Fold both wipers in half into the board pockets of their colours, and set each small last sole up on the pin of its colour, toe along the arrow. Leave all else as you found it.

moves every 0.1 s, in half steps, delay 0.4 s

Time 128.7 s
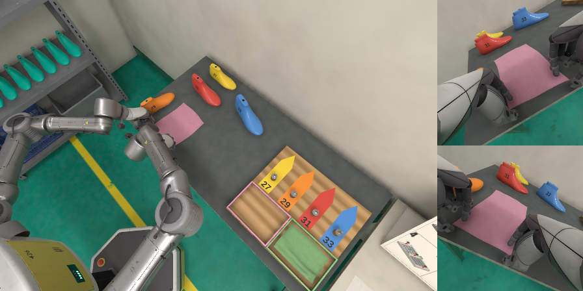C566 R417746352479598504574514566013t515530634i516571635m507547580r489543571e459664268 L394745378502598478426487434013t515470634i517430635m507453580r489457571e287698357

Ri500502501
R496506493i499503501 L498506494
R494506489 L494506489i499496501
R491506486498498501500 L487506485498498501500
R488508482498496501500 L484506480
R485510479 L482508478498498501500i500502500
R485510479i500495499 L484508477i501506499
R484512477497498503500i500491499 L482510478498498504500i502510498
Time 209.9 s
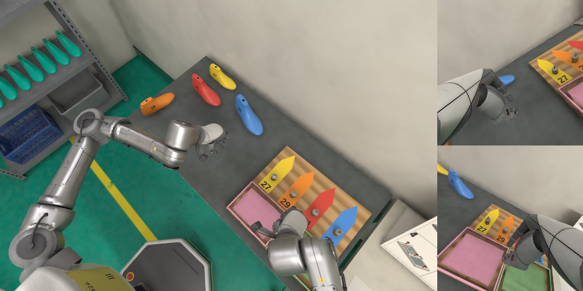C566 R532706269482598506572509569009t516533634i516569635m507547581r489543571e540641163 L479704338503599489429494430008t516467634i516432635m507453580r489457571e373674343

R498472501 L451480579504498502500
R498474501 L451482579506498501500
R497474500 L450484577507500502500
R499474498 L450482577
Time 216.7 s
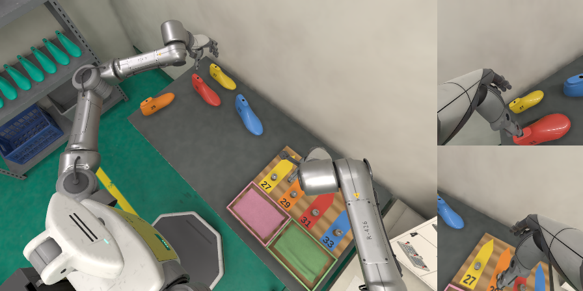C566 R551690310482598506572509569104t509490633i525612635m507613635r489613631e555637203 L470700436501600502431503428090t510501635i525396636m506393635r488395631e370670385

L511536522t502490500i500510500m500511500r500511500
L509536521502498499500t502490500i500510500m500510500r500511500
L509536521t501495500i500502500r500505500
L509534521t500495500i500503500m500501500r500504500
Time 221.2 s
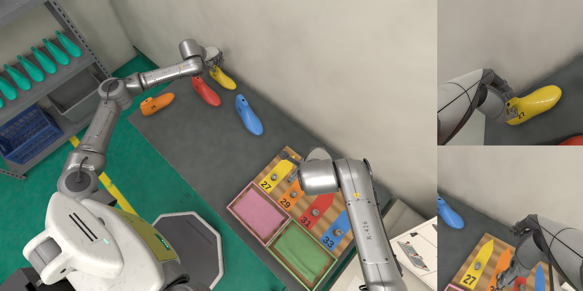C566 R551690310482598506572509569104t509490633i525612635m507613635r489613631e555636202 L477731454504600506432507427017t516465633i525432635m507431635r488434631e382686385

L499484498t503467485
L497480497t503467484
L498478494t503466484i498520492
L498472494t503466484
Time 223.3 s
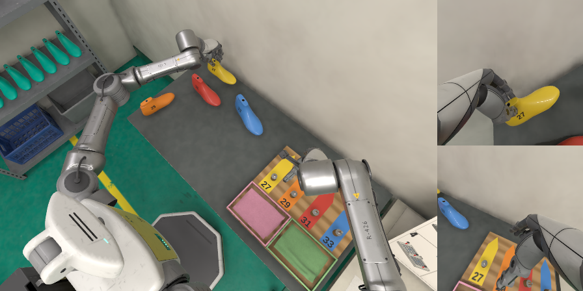C566 R546691310473596508573516566104t509490633i525612635m507613635r489613631e556637202 L477719452504600506432507427016t516464633i524432635m506432635r489435631e381680385

R402474497490540586500e506518498 Lt501467485
R405464498484546594500 Lt501467485
R415452500473552600500 Lt501467485
R430444503464554604500 Lt501467485
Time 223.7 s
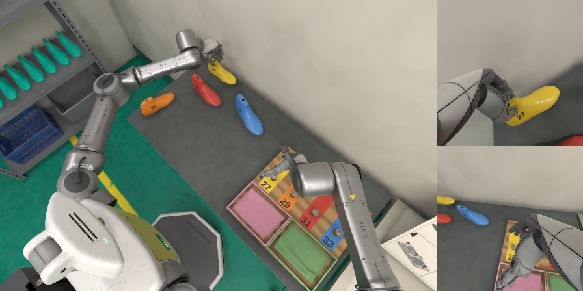C566 R523689311432571519570553548104t509490633i525612635m507613635r489613631e557641202 L477719452504600506432507427016t516464633i524432635m506432635r489435631e381680385

R447440505455554606500 Lt501467485
R465440508447552608500 Lt501467485
R485444513439548609500e506528495 Lt500467485
R501454514434544609500e505528493 Lt500467485
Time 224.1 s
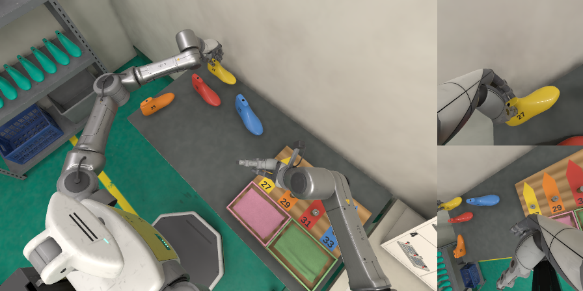C566 R504677312411518543525596512104t509490633i525612635m507613635r489613631e558646201 L477719452504600506432507427016t516464633i524432635m506432635r489435631e381680385

R514466514431540605500e505530493 Lt500467485
R524476514430534601500 Lt500467485
R529488513432526597500 Lt500467485
R530498512435520592500 Lt500467485
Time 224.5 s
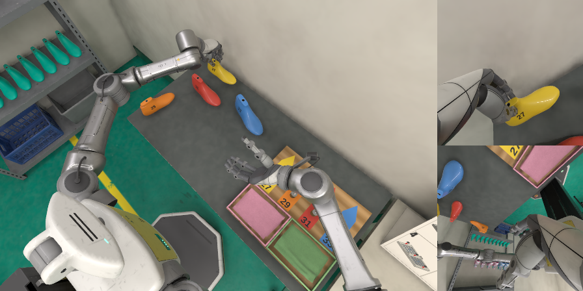C566 R500665316432483571455586477104t509490633i525612635m507613635r489613631e559650199 L477719452504600506432507427016t516464633i524432635m506432635r489435631e381680385

R529506510441516582500 Lt500467485
R526510507447512571500 Lt500467485
R522512505455510562500 Lt500467485
R517512502464508550500 Lt500467485
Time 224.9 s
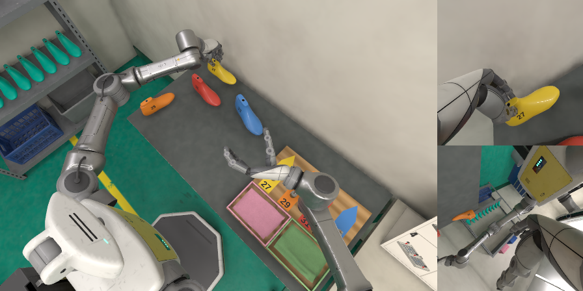C566 R508661321466493594406504466104t509490633i525612635m507613635r489613631e560657197 L477719452504600506432507427016t516464633i524432635m506432635r489435631e381680385

R511510501472504538500 Lt500467485
R507506499482502525500 Lt499467486m500509497r500507497
R503504500492502512500 Lt499467486
R500500500498502504500 Lt499467485
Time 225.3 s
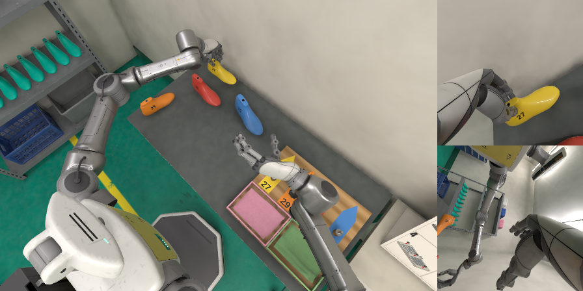C566 R513665323471511595414454479104t509490633i525612635m507613635r489613631e560660195 L477719452504600506432507427016t516464633i524432635m506432635r489435631e381680385

R499498498 Lt499467485r500505498
Lt499467485
Lt499467485
Lt499467485i498519493 E500495
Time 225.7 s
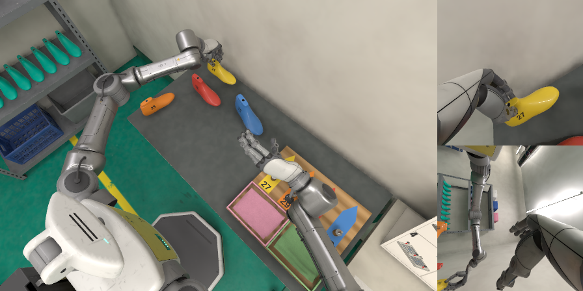C566 R515667323470518594422438487104t509490633i525612635m507613635r489613631e560661194 L477719452504600506432507427016t516465634i524433635m506433635r489436631e381680385

Lt499467485 E498480
Lt499467485 E496462
Lt499467485 E495456
Lt499467485 E496468
Lt499467485
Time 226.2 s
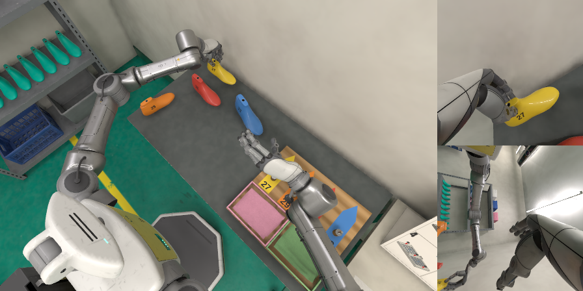C566 R515667323471518594422438487104t509490633i525612635m507613635r489613631e560661194 L477719452504600506432507427016t516465634i524433635m506433635r488436631e381680385

Lt498467485
Lt498467485
Lt498467485
Lt498467485
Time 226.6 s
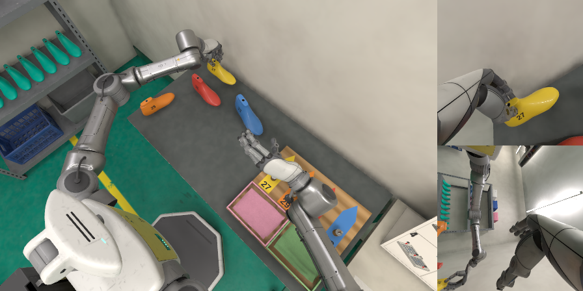C566 R515667323471518594422438487104t509490633i525612635m507613635r489613631e560661194 L477719452504600506432507427016t516465634i524433635m506433635r488436631e381680385

Lt498467485
Lt498467485
L498492494t498467485
L498486491t498467485
L497476487t498467485
L496466483t497467485
L494460481t497467485
L495456478499500498500t497467485
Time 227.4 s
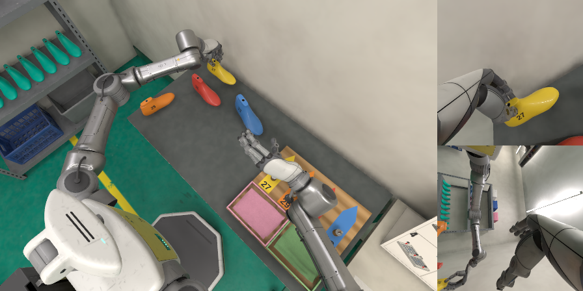C566 R515667323471518594422438487104t509490633i525612635m507613635r489613631e560661194 L477718451504600506433507427016t516465634i524433635m506433635r488436631e380680385

L495458473496500498500t497467485
L497460469493500498500t497467485
L499462464487500498500t497467485e498478501
Re501496504 L500466460483500496500t497467485e498478501
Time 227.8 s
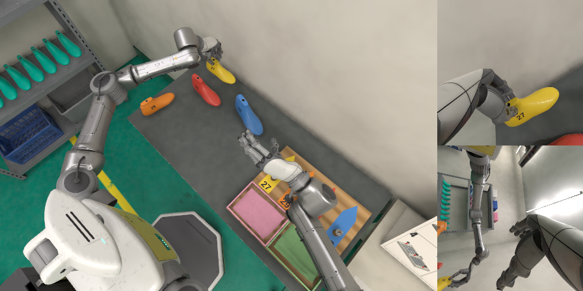C566 R515667323470518594422438487104t509490633i525612635m507613635r489613631e560661194 L476711448504600506433507427016t516465634i524433635m506433635r488436631e378677386

L501470457480500496500t497467485
L502470456479500494500t497467485
L502472456476500494500t496467485r500504499
L504470455476498494500t496467485
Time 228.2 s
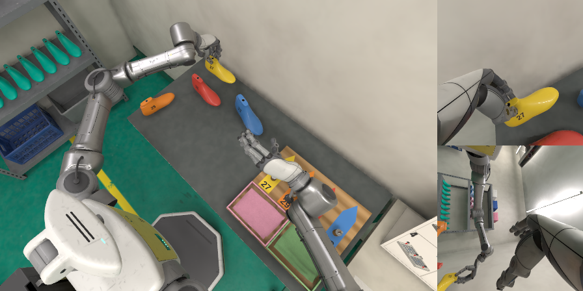C566 R515667323470518594422438487104t509490633i525612635m507613635r489613631e560662194 L476704442506600501433505426016t516465634i524433635m506433635r488436631e376673386

L504470455476498494500t496467485
L504472455476500494500t496467485m500509496r500505498
L504472455476500494500t496467485
L502474456476500494500t496467485
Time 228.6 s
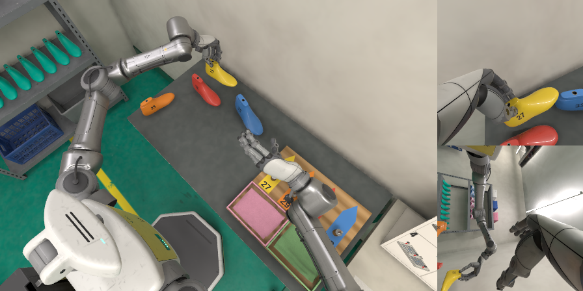C566 R515667323470518594422439487104t509490633i525612635m507613635r489613631e560660194 L477699432510598485433496426015t516465634i524433635m506433635r488436631e375670386

L505474456476500494500t496467485r501504499
Rt500501501i500499501m500498500r500499500 L505478456476498494500t496467485
L507480459475498492500t496467485
Rt500503501i500497501r500498500 L510484462475500492500t495467485
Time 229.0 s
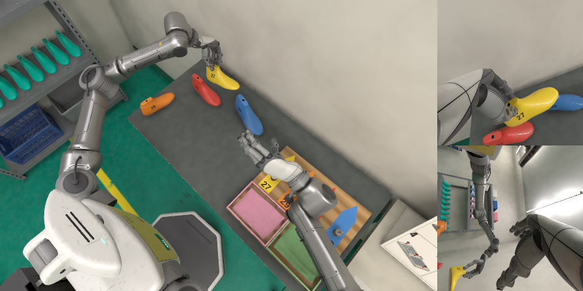C566 R515667323470518594422439487104t509490633i525612635m507613635r489613631e560660194 L478692421515593467433485427015t516465634i524433635m506433635r488436631e374668386

Rt500505501i499500500r500498500 L513486463472500492500t495467485
Rt500510502i500498500m500499500r500497500 L513486463472498492500t495467485
Rt500500499i500499500m500497500 L513486463475498492500t495467485
Rt500500499i500497500m500496500r500497500 L514486461474500494500t495467485
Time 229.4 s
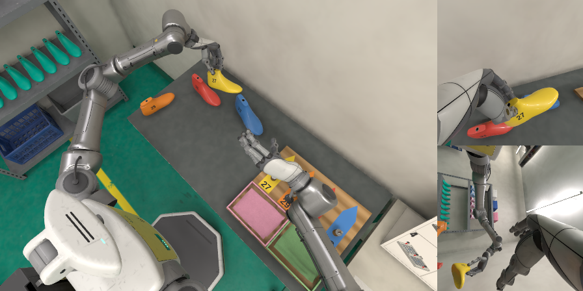C566 R515667323471518594422438487104t509490633i525611635m507611635r489612631e560660194 L480688412520586453433477429015t516465634i524433635m506433635r489436631e374669386

Rt499501500i500499500m500499500 L516488463472500492500t495467485e513508500
Rt500510501i500495501m500497500r500497500 L514490464472498492500t495467485
Rt500501500i500499500m500497500 L513490463472498492500t495467485
Rt499499500i500501500m500499500r500497500 L513490463474500491500t495467485
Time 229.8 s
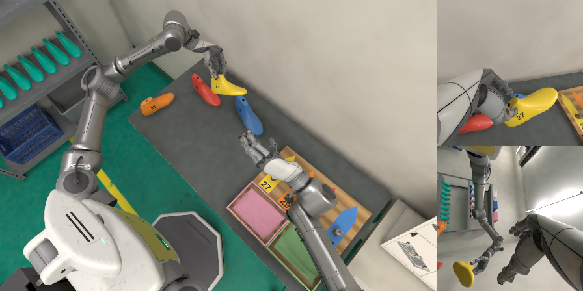C566 R515667323471518594422438487096t510496634i525608636m507609635r489609631e560660194 L484685402525572436432466435015t516465634i524433635m506433635r489436631e376671386

Rt499505500i500497500m500498500 L513490463475500492500t494467485
Rt500502499i500499499m500497500r500497500 L513490463474498494500t494467485
Ri500498499m500496500 L514490461472498492500t494467485
Rt500499499i500498499m500496500r500497500 L514488461474498491500t494468485
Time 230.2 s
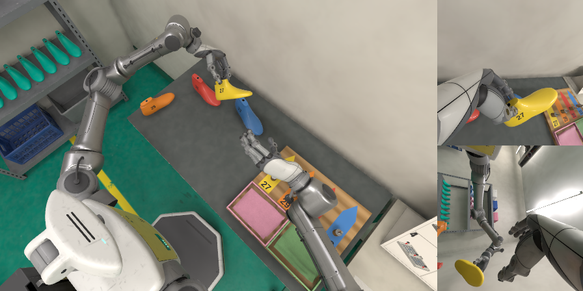C566 R515667323471518594422438487087t510502635i525604636m507606635r489606631e560661194 L488683395529558424431458442015t516465633i524433635m506433635r489436631e376673386

Rt500502500i500499500m500499500 L513490460472500492500t494468485
Rt500509501i500496501m500498500r500497500 L514490461472500492500t494468485
Rt500501500i500497500m500497500 L514492461472498492500t494468485
Rt500503500i500497500m500499500r500497500 L513490460474498491500t494468485
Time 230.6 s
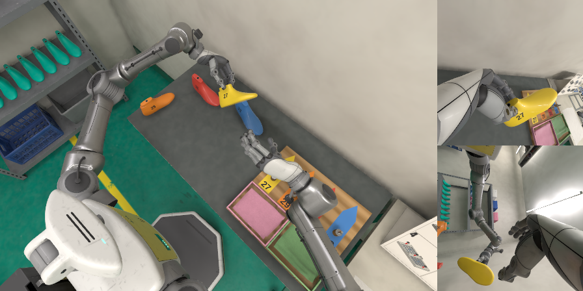C566 R515667323471518594422438487085t511502634i525603635m507602635r489603631e560661194 L492680385533538414428451451015t516465633i524433635m506433635r489436631e377679385

Rt500509500i500495500m500497500 L513488460474500491500t494468485i499519492
Rt500501500i500499500m500497500r500497500 L514488461474500494500t493468485
Rt500499500m500499500 L516490460474498494500t493468485
Rt500503500i500498500m500498500r500497500 L515492459474498491500t493468485i498517493
